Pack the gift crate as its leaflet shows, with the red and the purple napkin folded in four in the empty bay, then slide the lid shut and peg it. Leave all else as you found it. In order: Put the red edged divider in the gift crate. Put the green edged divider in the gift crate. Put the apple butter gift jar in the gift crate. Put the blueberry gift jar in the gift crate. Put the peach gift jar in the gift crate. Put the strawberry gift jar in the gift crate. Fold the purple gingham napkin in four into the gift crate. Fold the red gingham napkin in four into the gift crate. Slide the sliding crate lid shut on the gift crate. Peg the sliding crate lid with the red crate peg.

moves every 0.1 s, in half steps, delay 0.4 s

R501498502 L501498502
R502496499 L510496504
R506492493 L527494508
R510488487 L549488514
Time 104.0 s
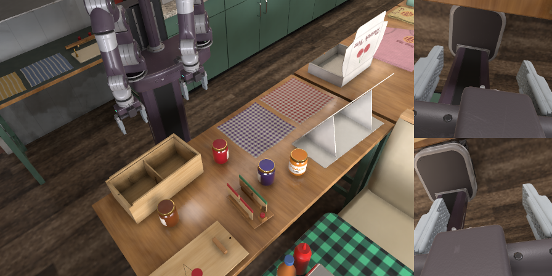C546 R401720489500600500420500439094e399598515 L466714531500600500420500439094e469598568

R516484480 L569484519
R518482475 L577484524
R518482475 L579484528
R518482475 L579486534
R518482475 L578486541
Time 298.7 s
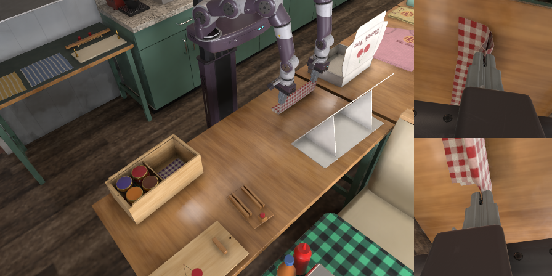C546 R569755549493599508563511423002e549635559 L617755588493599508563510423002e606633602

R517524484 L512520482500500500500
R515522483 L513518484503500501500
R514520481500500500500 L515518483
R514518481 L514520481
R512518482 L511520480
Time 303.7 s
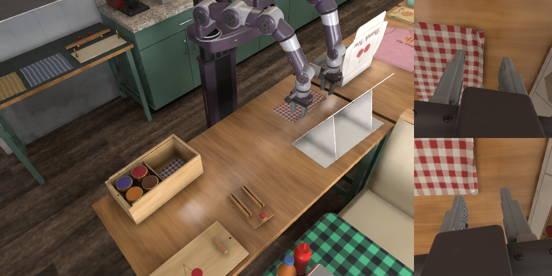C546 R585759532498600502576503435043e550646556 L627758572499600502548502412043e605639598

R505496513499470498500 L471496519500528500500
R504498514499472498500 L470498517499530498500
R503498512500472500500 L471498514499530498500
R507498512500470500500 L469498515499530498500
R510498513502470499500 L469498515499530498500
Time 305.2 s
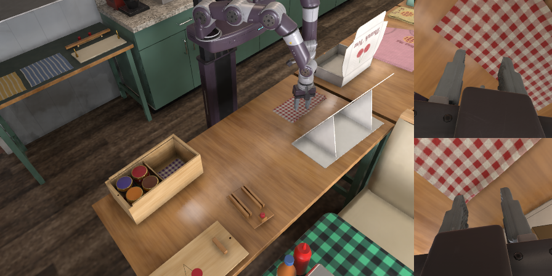C546 R591758542499600502599501514043e554646563 L603757584506600497464499407043e590632601

R516502523502470499500 L472508486499530498500
R520508526500472500500 L470514480500530500500
R529520533499474498500 L469522474500528500500
R535528537499476498500 L471526471500526500500
R529526533500482500500 L475522478500520500500
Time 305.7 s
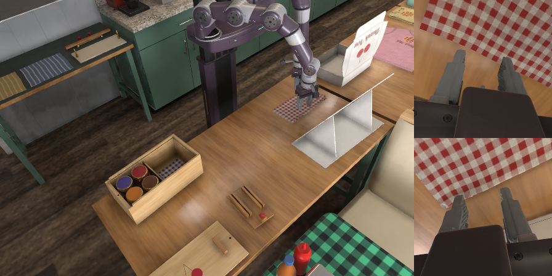C546 R596759547498600503591500541043e556650566 L596758583507600494439500421043e583634602

R517516521500488500500 L486512487500512500500
R508506510 L491504495
R502500504
hold
hold
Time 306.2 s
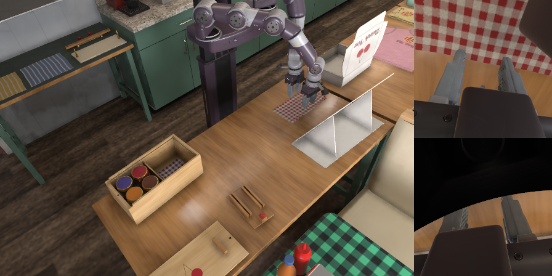C546 R603765554497600503581501559043e558659572 L589764576506600493423500437043e580639597

R498500501 L499502503
R498504501 L499506503
R498508501 L499510503
R498512501 L499514503
R497516503 L499516503
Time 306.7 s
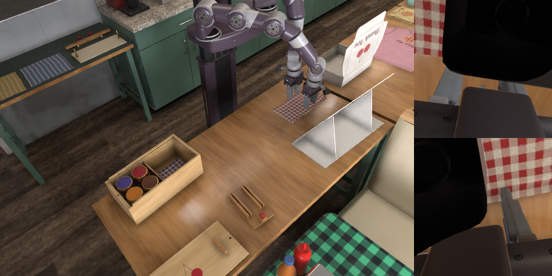C546 R605766556497600503579501561043e558661572 L588765576506600493421500438043e579640596

R497516503 L499516503
R498514501 L498516501
R497512499 L498514501
R497508499 L499508503
R498504501 L499504503
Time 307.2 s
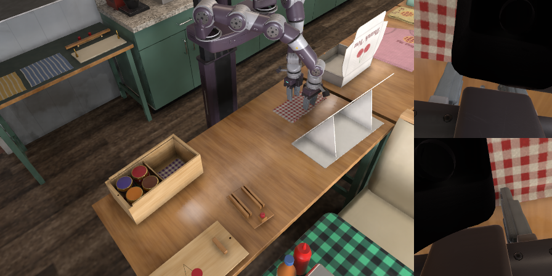C546 R605770556497600503579501561043e558666573 L588769576505600493421500438043e580645596

R501500502
hold
hold
hold
R496500502500500500494 L498502501500500500494
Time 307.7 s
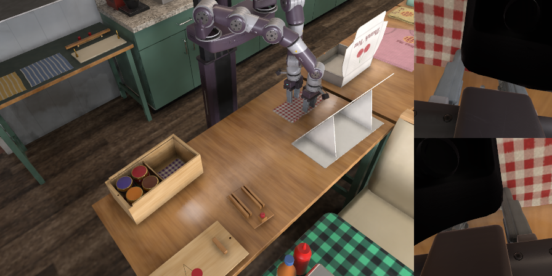C546 R605772556497600503579500561043e557669573 L589772576505600493421500438043e580647596

hold
R497500499 L499502503
hold
R498500501500500500495 L499502503500500500494
hold
hold
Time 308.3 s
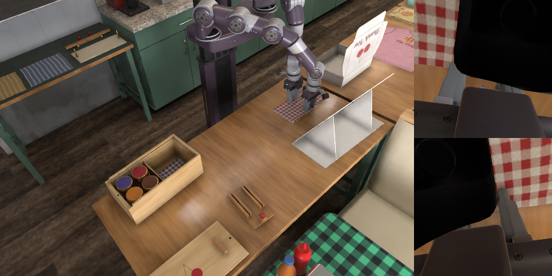C546 R605772556498600503579500561037e557669573 L589772576505600493421500438037e580647596

hold
R496500502500500500494 L498502501500500500495
R496500500
L499502503
hold
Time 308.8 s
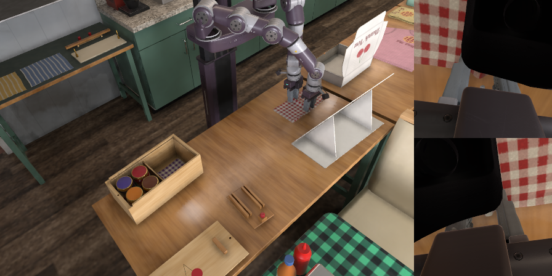C546 R605772556498600503579500561032e557669573 L589772576505600493421500438031e580647596

hold
R498500501500500500495 L499502503500500500494
hold
hold
R496500502500500500494 L499502503500500500495
hold
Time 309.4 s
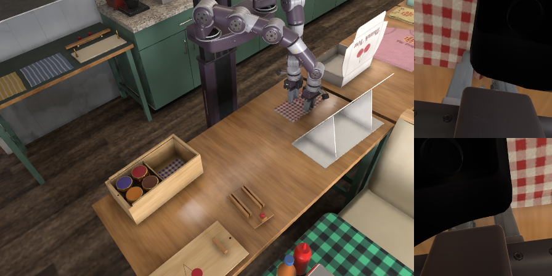C546 R605772556498600503579500561026e557669573 L589772576505600493421500438026e580647596

hold
R496500502500500500495 L499502503499500498495
R498500501
hold
hold
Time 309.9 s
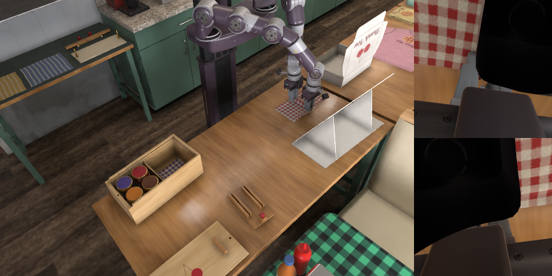C546 R604772556498600503579500561015e557668573 L589772576505600493421500438016e580647596

R498500501500500500497 L497502503500500500497
L497502503500500500504
R498502501
hold
L496502502500500500490
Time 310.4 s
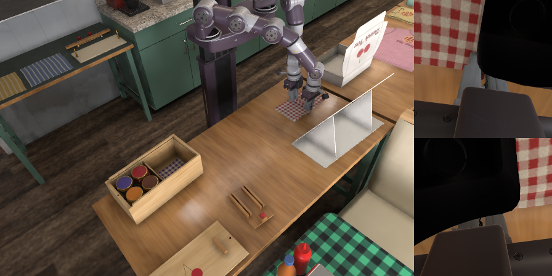C546 R604772556498600503579500562008e557668573 L589772576506600493421500438009e580647597

hold
hold
hold
hold
hold
hold
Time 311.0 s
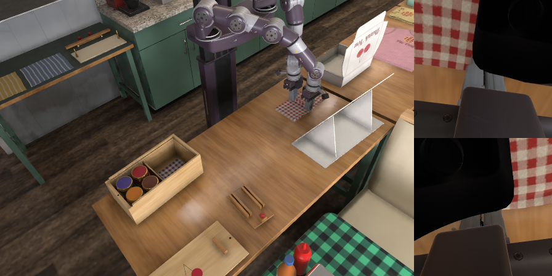C546 R604772556498600503579500562008e557668573 L589772576506600493421500438006e579647597

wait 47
R498500501 L499502503501502502500
R498498501500502500500 L499500503
R498498501
R498496501 L497500503
L497498503
R498496501 L499498503
R500494500 L499496503
R500490500 L496490502
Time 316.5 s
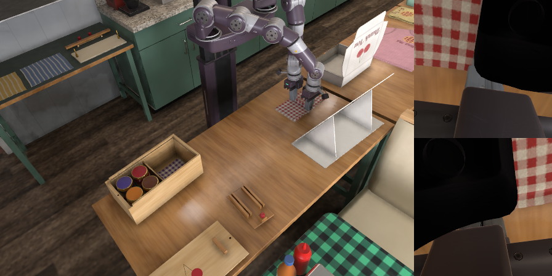C546 R604772556498600503579500561008e557668573 L589772576505600493421499439002e580647596

R498482501 L496482502
R498472501 L497474503
R498468501 L497470503
R498468501 L497470503
R498468501 L497472503
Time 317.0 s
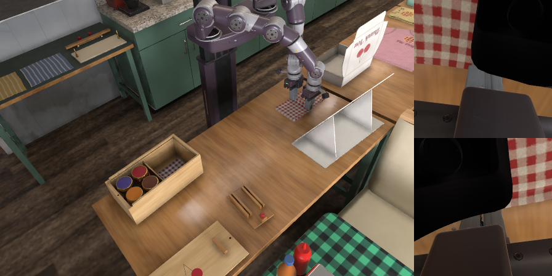C546 R604770555498600503579500561008e558665573 L589770576505600493421499439002e580645596

R496468502 L497472503
R496468502 L495470504
R498468501 L495468504
R499470503 L495470504
R498472501 L495474504
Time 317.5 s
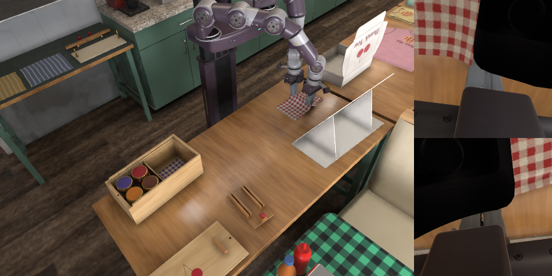C546 R604762556498600503579500561008e559656572 L589761576505600493421499439002e580637597

R498478501 L497480503
R497484499 L497488503
R497490499 L497494503
hold
hold
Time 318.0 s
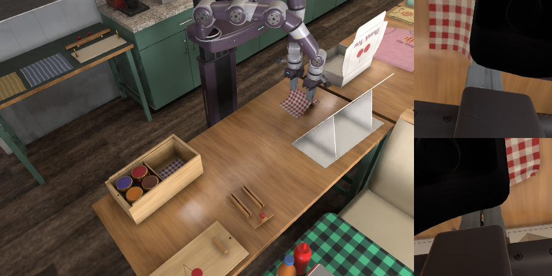C546 R604755556498600503579500561008e558649572 L588754577505600493421499439002e580629597

hold
R498488501 L499490503
R498476501 L499478503
R499462503 L497464503
R497452503500502500500 L493454503499502498500
R493450503 L493452503
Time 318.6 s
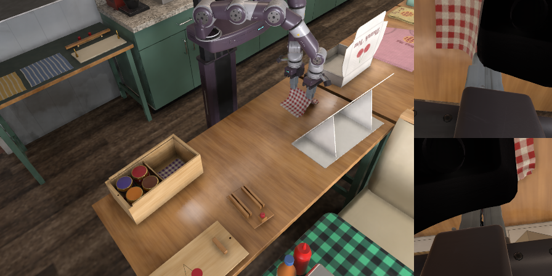C546 R604753556497600503579500561008e558647572 L588753577505600493421499439002e580628597

R490450502500502500500 L493454505502504499500
R487454501500506500500 L491458504503506501500
R485456500500510500500 L487460501501508502500
R475460493500514500500 L484462498500514500500
R467464488501518502500 L480464498502520499500
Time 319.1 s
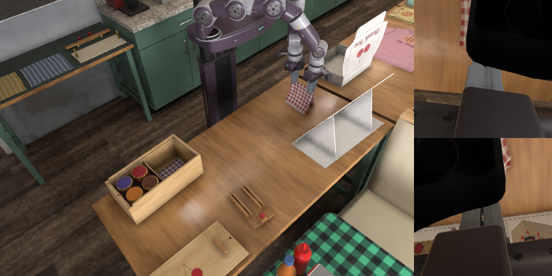C546 R603742556498600503580500560008e557636573 L588742577506600492420500440002e578616599

R458464487500524500500 L476466499503524501500
R452466488500528500500 L476468499503526501500
R450470489500526500500 L476472499503526501500
R453472492498524501500 L476476499501526502500
R456474493499524503500 L477478501501526502500
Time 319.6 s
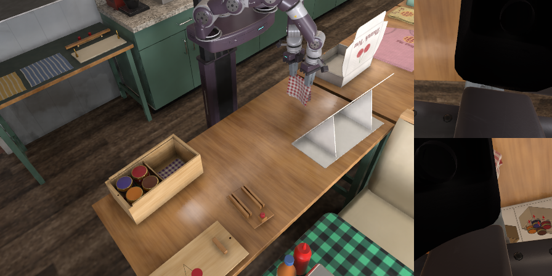C546 R597731554499600503587500549008e552623572 L584731577504600493413500451002e576605598

R458474492501524502500 L478476500503524501500
R459476491500522500500 L480478498503522501500
R459480491498522501500 L479480496503522501500
R459480491499522503500 L477480497502522499500
R459480491498522501500 L477480497500522500500
